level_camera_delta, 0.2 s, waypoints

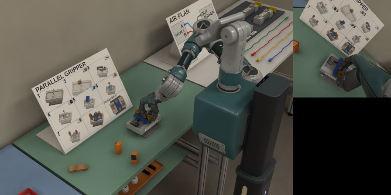R 8 1085 1364, 1 100 0, -78 1 63, 27, tips 15 24 124, 25 66 125, 7 67 126, -10 43 56, -22 42 51. Base. Camera 1162, 0 59 81, 100 0 0

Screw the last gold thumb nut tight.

R502500501500447501507t500498500i499505500m500505499r500497505l501498506 B500500500
